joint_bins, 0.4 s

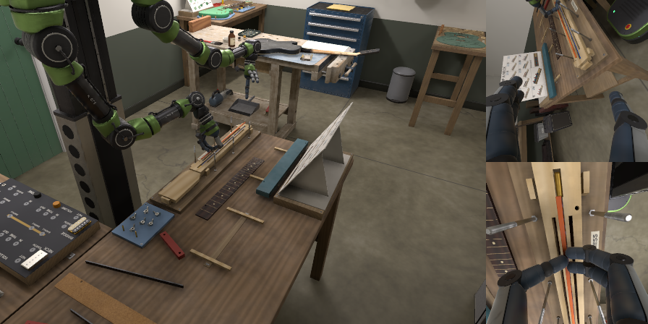R joints -71 16 84 -38 -85 -110, 311 241 934, 1 0 -100, -100 0 -1, 0, tips 0 -7 129, 12 7 130, -12 7 131. L joints 80 46 46 7 -112 -127, 262 714 1049, 47 -71 -52, -47 30 -83, 126, tips 0 75 145, 12 -74 147, -12 -74 147. Torso joints 744. Base. Camera 1050 -846 1787, -38 73 -57, 88 48 2

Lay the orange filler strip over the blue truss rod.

128 128 122 128 133 132 0 128 128 128 128 128 128 128 128 128 128 128 128 128 128 128 255 128 128 128 128 128 128 128 128 128 128 128 128 128
